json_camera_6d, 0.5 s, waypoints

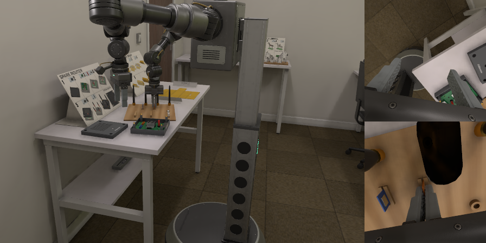R -171 -101 1934, -2 94 34, 100 0 7, 4. L -247 -83 1267, -3 94 34, -48 -31 82, 80. Base. Camera 596, 2 -94 -34
{"right": {"position": [-0.171, -0.101, 1.934], "rotation": [-0.064, -0.339, 0.939, 0.998, 0.000, 0.068], "gripper": 0.004}, "left": {"position": [-0.247, -0.083, 1.267], "rotation": [-0.877, 0.137, -0.461, -0.480, -0.311, 0.821], "gripper": 0.080}, "base": [0.000, 0.000, 0.000]}

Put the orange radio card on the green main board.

{"right": {"position": [-0.173, -0.129, 1.906], "rotation": [-0.055, -0.339, 0.939, 0.998, 0.003, 0.060], "gripper": 0.000}, "left": {"position": [-0.247, -0.083, 1.267], "rotation": [-0.877, 0.137, -0.461, -0.480, -0.311, 0.821], "gripper": 0.080}, "base": [0.000, 0.000, 0.000]}
